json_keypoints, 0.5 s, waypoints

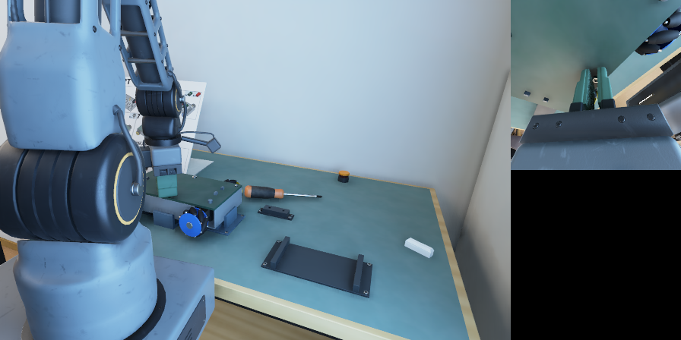R 354 72 82, 2 0 -100, -80 -60 -2, 9. Base. Camera -190 -256 362, 91 23 -35, 26 -97 3
{"arm": {"points": [352.4, 71.9, 202.0, 366.1, 81.2, 82.2, 342.9, 63.7, 81.7]}, "base": [0.0, 0.0, 0.000]}

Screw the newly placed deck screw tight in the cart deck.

{"arm": {"points": [352.6, 71.5, 201.9, 363.1, 77.8, 82.1, 345.9, 67.3, 81.7]}, "base": [0.2, 0.0, 0.000]}
